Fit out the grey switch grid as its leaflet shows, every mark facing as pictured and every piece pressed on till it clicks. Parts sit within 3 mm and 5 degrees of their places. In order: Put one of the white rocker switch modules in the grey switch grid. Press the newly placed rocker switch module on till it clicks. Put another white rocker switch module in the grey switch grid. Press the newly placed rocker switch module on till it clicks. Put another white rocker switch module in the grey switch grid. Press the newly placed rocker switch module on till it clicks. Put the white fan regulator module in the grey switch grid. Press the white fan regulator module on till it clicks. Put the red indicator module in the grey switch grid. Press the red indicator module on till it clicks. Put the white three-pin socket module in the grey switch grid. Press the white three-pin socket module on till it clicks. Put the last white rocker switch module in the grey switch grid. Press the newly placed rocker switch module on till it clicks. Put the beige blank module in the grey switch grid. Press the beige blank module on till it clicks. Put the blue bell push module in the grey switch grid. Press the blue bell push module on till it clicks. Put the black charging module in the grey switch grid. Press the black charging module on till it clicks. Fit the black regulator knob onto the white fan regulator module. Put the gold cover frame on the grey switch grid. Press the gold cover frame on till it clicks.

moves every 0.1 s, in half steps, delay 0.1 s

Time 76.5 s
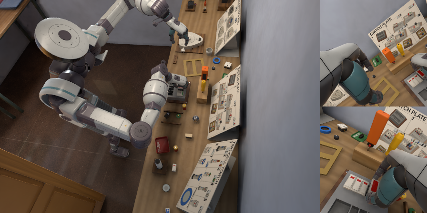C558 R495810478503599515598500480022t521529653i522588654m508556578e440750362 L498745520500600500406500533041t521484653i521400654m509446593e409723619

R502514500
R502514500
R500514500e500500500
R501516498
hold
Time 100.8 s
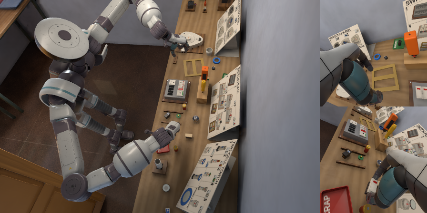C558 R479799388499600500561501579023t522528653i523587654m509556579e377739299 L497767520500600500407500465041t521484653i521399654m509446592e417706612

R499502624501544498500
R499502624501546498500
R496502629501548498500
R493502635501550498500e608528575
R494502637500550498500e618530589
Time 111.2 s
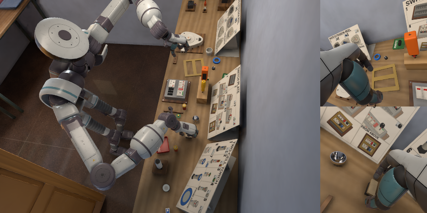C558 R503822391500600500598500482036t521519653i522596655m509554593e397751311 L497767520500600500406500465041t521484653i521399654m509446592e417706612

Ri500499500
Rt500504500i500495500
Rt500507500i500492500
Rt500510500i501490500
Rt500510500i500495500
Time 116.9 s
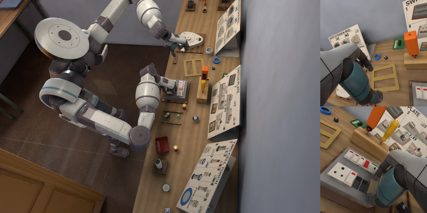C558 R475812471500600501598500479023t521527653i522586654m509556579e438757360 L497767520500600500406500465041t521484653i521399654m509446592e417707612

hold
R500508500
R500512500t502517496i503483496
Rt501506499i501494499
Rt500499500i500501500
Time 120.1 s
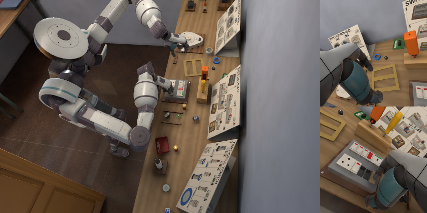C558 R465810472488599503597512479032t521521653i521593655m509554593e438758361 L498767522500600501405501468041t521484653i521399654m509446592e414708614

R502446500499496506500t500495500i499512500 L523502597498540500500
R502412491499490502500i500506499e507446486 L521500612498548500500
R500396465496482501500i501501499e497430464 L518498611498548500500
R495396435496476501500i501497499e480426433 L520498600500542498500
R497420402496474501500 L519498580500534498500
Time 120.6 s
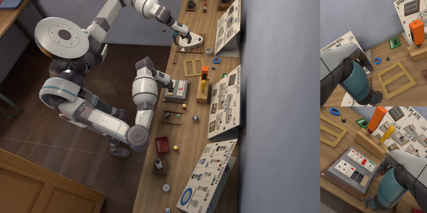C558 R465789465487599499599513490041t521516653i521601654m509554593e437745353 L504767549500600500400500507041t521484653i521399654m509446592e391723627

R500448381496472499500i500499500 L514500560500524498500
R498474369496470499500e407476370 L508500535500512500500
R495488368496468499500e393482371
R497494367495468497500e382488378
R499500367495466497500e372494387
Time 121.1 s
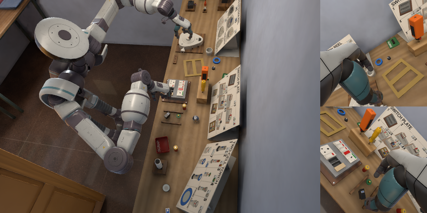C558 R464782428491599491597511521041t521516653i521600654m509554593e412739320 L506767557500600500402500518041t521484653i521399654m509446592e387726629

R499502369495466497500e367494398
R498504369495466497500e364494411
R501502368495464497500e365492423 L500502500500500500500
R505500365497464495500e366488437
R503498366497464495500e371488449
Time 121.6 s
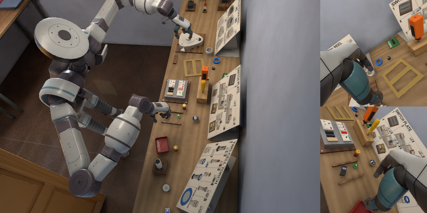C558 R464782396498599485587509548041t521516653i521600654m509554593e376736298 L506767557500600500402500518041t521484653i521399654m509446592e386726629

R499496369497462495500e379488459
R498498371499462494500e390488471
R498500369499464494500e400490479
R501498366497464495500e416490485
R501502364497462495500e434492491 L500502500
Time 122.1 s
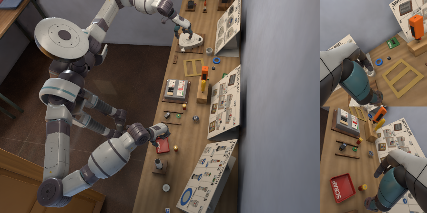C558 R464781357510598484564506577041t521516653i521600654m509554593e348733291 L506767557500600500402500518041t521484653i521399654m509446592e387726629

R502502360499462494500
R499506356499464494500
R500506360499464494500
R499506365499464496500
R501504366499466496500
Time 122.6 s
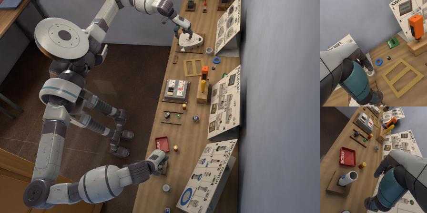C558 R464782320521597490535502594041t521516653i521600654m509554593e337733290 L506767557500600500402500518041t521484653i521399654m509446592e387726629

R501506366499468496500e515498501
R501514368499468496500
R502524370497468497500
R504546380497470497500
R507564393499472496500
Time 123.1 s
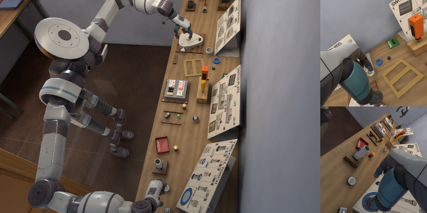C558 R464788287529596498507500600041t521516653i521600654m509554593e344735291 L506767557500600500402500518041t521484653i521399654m509446592e387726629

R505586425498476499500
R502596456498480500500
R502588481496486501500e533524509
R503568495496492501500e522514505
R502538501
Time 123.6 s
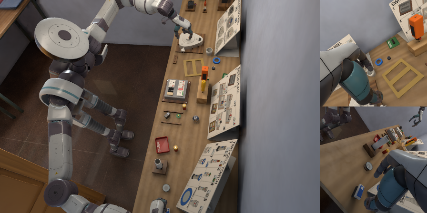C558 R465809278530595503493499600041t521516653i521600654m509554593e355742293 L506767557500600500402500518041t521484653i521399654m509446592e387726629

R500516502
hold
hold
hold
hold
R502528501500498500500t500503500i500496500
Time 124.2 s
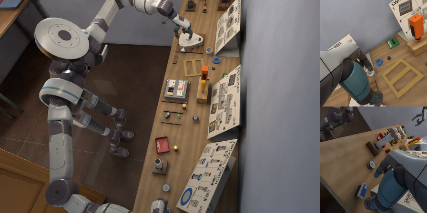C558 R465810278530596502493500600041t521516653i521600654m509554593e355743293 L506767557500600500402500518041t521484653i521399654m509446592e387726629

R506556501t500504500
R507562502t501511500i501489500m500500497
R504548501t500502500i500499500m500500501
R500526500t500505500i500495500m499500500
R498508500500500500500t499496500i499504500m500500502
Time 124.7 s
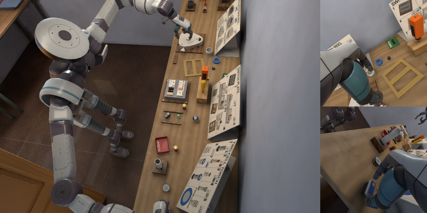C558 R466822278529596502492500600031t522523653i522593654m509554592e358747294 L506767557500600500402500518041t521484653i521399654m509446592e387726629

Rt500497500
Rt500500501i500499500
Rt500505500i501494500
Rt500510500i501490500
Rt500507500i501494500
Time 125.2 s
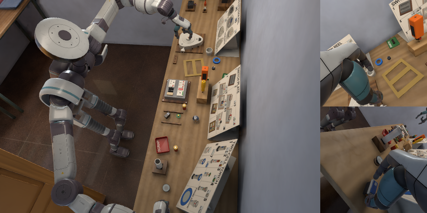C558 R466822278529596502492500600029t521524653i522591654m509554593e358747294 L506767557500600500402500518041t521484653i521399654m509446592e387726629

R500500500t500506499i500496499m500500499
Rt501513497i501488497m500500496
Rt502521495i503480495
Rt502522495i503479495m500500496
R500498500t502522495i504478495m500500496
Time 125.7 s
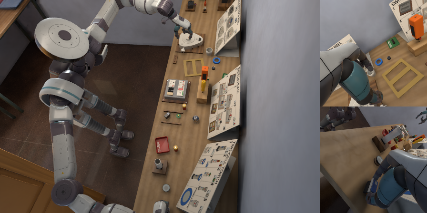C558 R466822278529596502492500600022t522529653i522588654m509554589e358747294 L506767557500600500402500518041t521484653i521399654m509446592e387726629

R500486500m500500496
R500472498i503478495m500500496
R500452498m500500496e493476496
R498442499
R498456499t502523494m500500496
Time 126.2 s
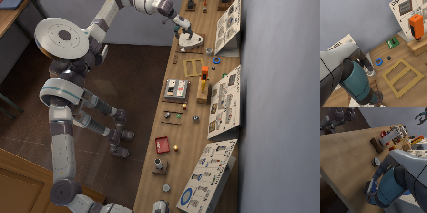C558 R466815278530596502492500600022t521528653i522587654m509555583e357743293 L506767557500600500402500518041t521484653i521399654m509446592e387726629

hold
hold
Rm500501498
R500494500
R498460500
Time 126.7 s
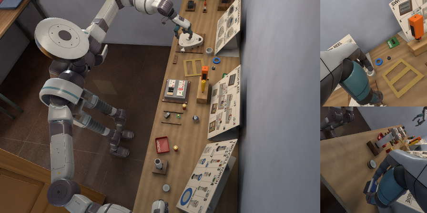C558 R466811278529596502492500600022t521529653i522588654m509555579e356743293 L506767557500600500402500518041t521484653i521399654m509446592e387726629

R499424504500504500500
R503394520500512500500
R504384542500520500500
R504398577500524500500e448464490
R501424609502528500500
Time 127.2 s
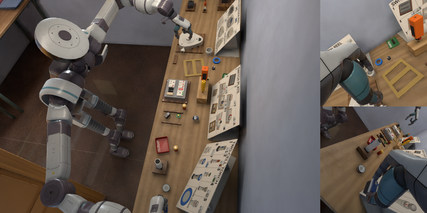C558 R466788284529596498503501600022t521529653i522588654m509556579e348736291 L506767557500600500402500518041t521484653i521399654m509446592e387726629

R502458631502530500500
R505486643502530500500
R510500644503530497500
R510504644503532497500e481490498
R507504642503534497500
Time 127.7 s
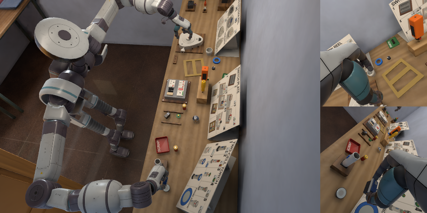C558 R468780322527596489534501594022t521529653i522588654m509556579e338733290 L506767557500600500402500518041t521484653i521399654m509446592e387726629

R507502640503534497500
R506506638502534500500
R508508636502536500500
R509506640501536498500
R509502642501536498500e577506511
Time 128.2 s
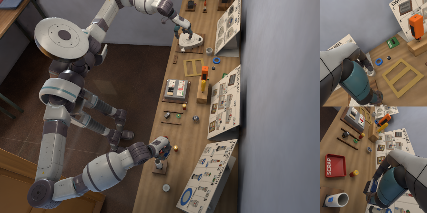C558 R470781355523596482560501580022t521529653i522588654m509556579e346734291 L506767557500600500402500518041t521484653i521399654m509446592e387726629

R511500641501536498500
R513498639500538498500
R512500637500538498500
R510500635500536498500
R509498634500536498500e653516571
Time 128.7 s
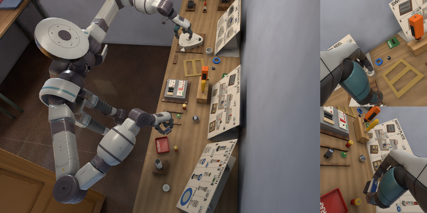C558 R473781391516595475584500555022t521529653i522588654m509556579e378739299 L506767557500600500402500518041t521484653i521399654m509446592e387726629

R511496633500536500500e659504588
R508496636498534500500e660490604
R504500639498532500500e655466617
R504500637498532499500e643442626
R507500632498532499500e630454640
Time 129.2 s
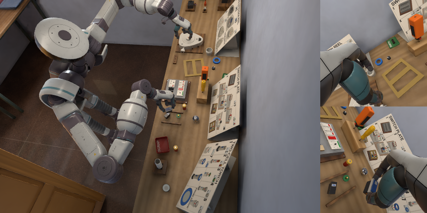C558 R474780426508596472597500526022t521529653i522588654m509556579e419733326 L506767557500600500402500518041t521484653i521399654m509446592e387726629

R507500632498532500500e618480649
R508506636499530502500e605460656
R508514636500528500500e586414662
R505526632498528499500e568414665
R499548609500526498500e547444647
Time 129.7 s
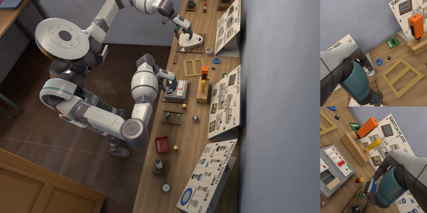C558 R476783465498595469600500495022t521529653i522588654m509556579e444718368 L506767557500600500402500518041t521484653i521399654m509446592e387726628

R497570575500522500500e531484612
R499576539502516500500e518520568
R501572514502510500500
R502558501
R500540500
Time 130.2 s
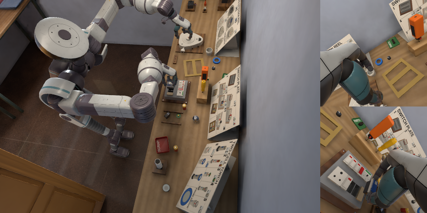C558 R476801476494595469598500481022t521529653i522588654m509556579e450722385 L506767557500600500402500518041t521484653i521399654m509446592e387726629

R499524502
R500514502
hold
R500502500
hold
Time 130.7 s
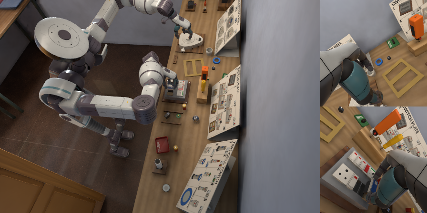C558 R476805476495595470598500482022t521529653i522588654m509556579e450724386 L506767557500600500402500518041t521484653i521399654m509446592e387726629

hold
R500502500500502500500
R499506502
R498512507
R497514505
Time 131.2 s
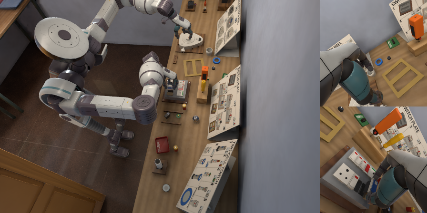C558 R476806477494595470598500481022t521529653i522588654m509556579e450725387 L506767557500600500402500518041t521484653i521399654m509446592e387726629

R497514503
R498510500e501500504
R500508500
R500504500
hold
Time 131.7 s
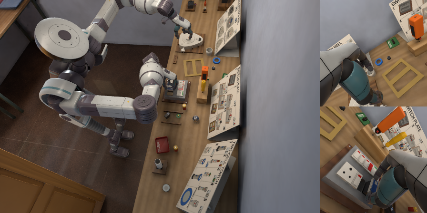C558 R476809477494595470598500481022t521529653i522588654m509556579e450726387 L506767557500600500402500518041t521484653i521399654m509446592e387726629

hold
R500504500
R502506500
R500508500
R498508500
R498514500
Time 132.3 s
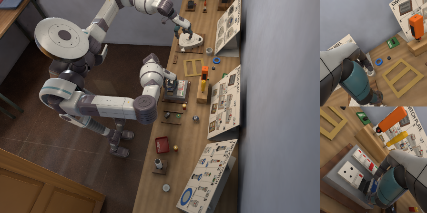C558 R476811477494595470598500481022t521529653i522588654m509556579e450727388 L506767557500600500402500518041t521484653i521399654m509446592e387726629

R500518500
R500514500
hold
hold
R500508500
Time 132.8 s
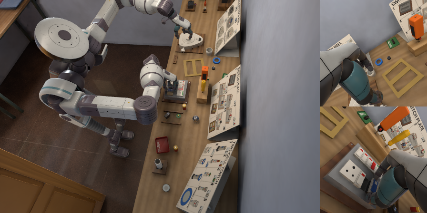C558 R476813477495595470598500481022t521529653i522588655m509556579e450729388 L506767557500600500402500518041t521484653i521399654m509446592e387726629

R500510500t502516497i503482496
R500508500t501505499i501494499
Rt500499500i500501500
R500504500
Ri500501500
Rt500499500
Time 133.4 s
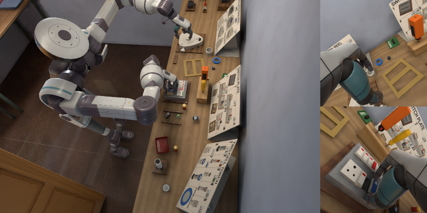C558 R476814477494595470598500481025t521527653i522590655m509556579e450730388 L506767557500600500402500518041t521484653i521399654m509446592e387726629

Rt500497500i499502500
Rt500494500i499505500m500499504
Rt500494500i499506500m500500507
Rt500496500i499506500m500501509
R500496500i500504500m500500508
R500472500t501500500m500499506e500478498
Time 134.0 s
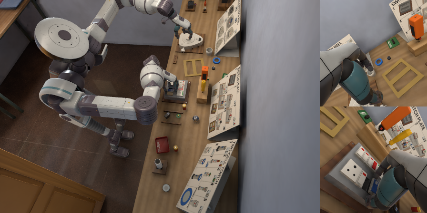C558 R476814477494595470598500481035t521521653i521597655m509555588e450730388 L506767557500600500402500518041t521484653i521399654m509446592e387726629

R496448499502502501500i500499500m499499505e498468490
R481456496520502506500i500498500e490490451
R463482492535502510500i500497500e481526418
R458498487544504512500m500500501e472546402
R461502491544504512500e469544407
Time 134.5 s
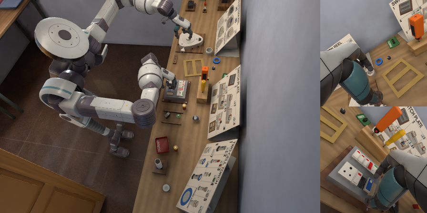C558 R470806477490599486598507480033t522521653i521596655m508554592e447730374 L506767558500600500402500518041t521484653i521399654m509446592e387725629

R472516496529502508500
R490522502
R498524507
R499528506
R500532502
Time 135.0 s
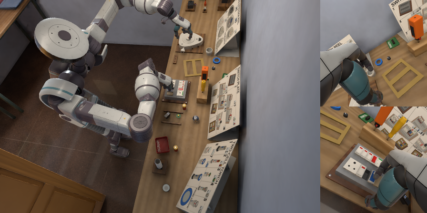C558 R466808477487599503597513480032t522521653i521594654m508554593e444736366 L505767557500600500402500518041t521484653i521399654m509446592e387726629

R500536502i500502501
R499532502
Ri500503501
Ri500504501
Ri500505501
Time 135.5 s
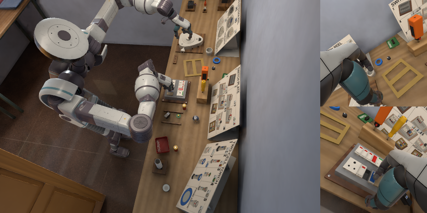C558 R466810477489599503597511480032t522521653i522593654m508554593e444737366 L505767557500600500402500518041t521484653i521399654m509446592e387726629

R499522502
R499504502
R498482499500496508500t500498500i500507501e498484492
R501454479501486504500t500495500i500511501e487460464
R502432456500474498500i500505500
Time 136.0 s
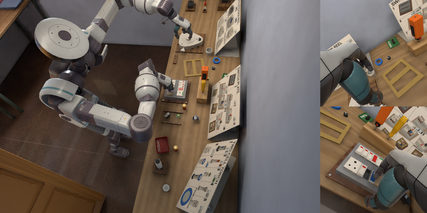C558 R466808477487599502597513482035t522520653i522598655m508554593e443733364 L506768558500600500402500518041t521484653i521399654m509446592e387726629

R500432430501456494500i500501500
R497444417502442491500i500497499
R500456414504436489500e414470364
R502466415504436489500e402476367
R504474413505436488500e392488374
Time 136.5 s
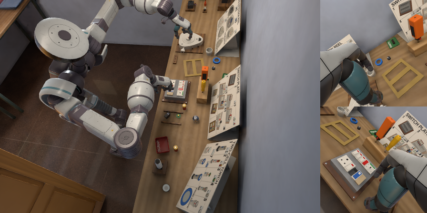C558 R466792455496600498594504534040t522516653i522600654m508554593e425723333 L506767557500600500402500518041t521484653i521399654m509446592e387726629

R502484407508436490500e381498378
R503514403508444492500e385514398
R507536410509454494500e401518421
R504570437506472499500
R505586468
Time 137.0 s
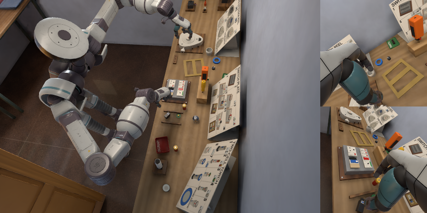C558 R467795435504600503571495570040t522516653i522600654m508554593e399727310 L505767557500600500402500518041t521484653i521399654m509446592e387726629

R502580489
R501560496
R500530498
R500510498
Re500494500
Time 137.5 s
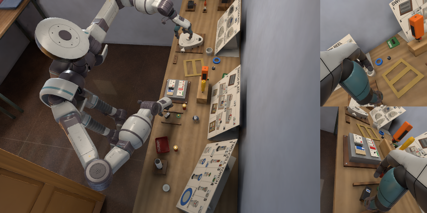C558 R468810432503600504570495572040t522516653i522600654m508554593e398734310 L506767557500600500402500518041t521484653i521399654m509446592e387726629

hold
hold
hold
hold
R501528494t500503500i500497500
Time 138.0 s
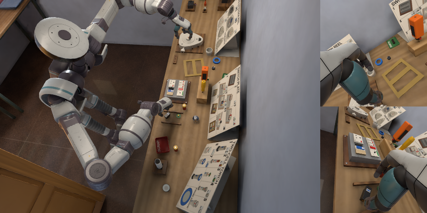C558 R468810432503600504570495572040t522516653i522600654m508554593e398734310 L506767557500600500402500518041t521484653i521399654m509446592e387726629

R502554489m500500499
R504560489t500511500i501489500m500500497
R504546493500502498500t500502500i500498500m501500500e501522504
R501526498t500506500i500494500m500500499
R500510500t499497500i499504500m500500502
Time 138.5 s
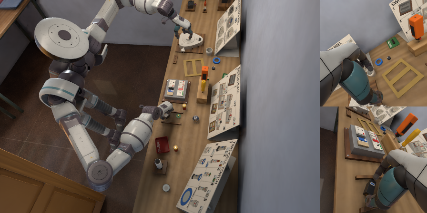C558 R468821430503600503570495571031t522523653i522593654m509554592e398740310 L506767557500600500402500518041t521484653i521399654m509446592e387726629

Rt500497500
Rt500499500i500499500
Rt500505500i501493500
Rt500509500i501489500
Rt500507500i501494500
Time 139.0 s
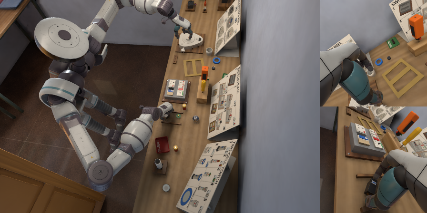C558 R468822430504600503570495571028t521524653i522591654m509554593e398740310 L506767557500600500402500518041t521484653i521399654m509446592e387726629

Rt500505499i500496499m500500499
Rt501513497i502488497m500500496
Rt502521495i503480495
Rt502522495i503479495m500500496
R500498500t502522495i503478495m500500496
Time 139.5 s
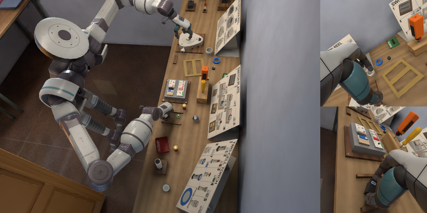C558 R468822430504600503570495571022t522528653i523587654m509554589e398740310 L506767557500600500402500518041t521484653i521399654m509446592e387726629

R500484498m500500496
R500468498m500500496
R500450500m500500496
R501442504
R503458503m500500496
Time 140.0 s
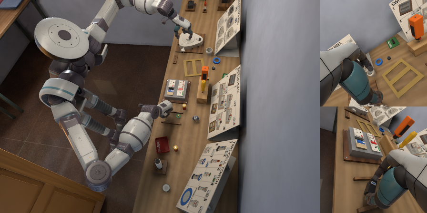C558 R468812430504600503570495571022t522528653i523587654m509554583e397735309 L506767557500600500402500518041t521484653i521399654m509446592e387726629

hold
hold
Rm500501498
R500496500
R500474500e500478498
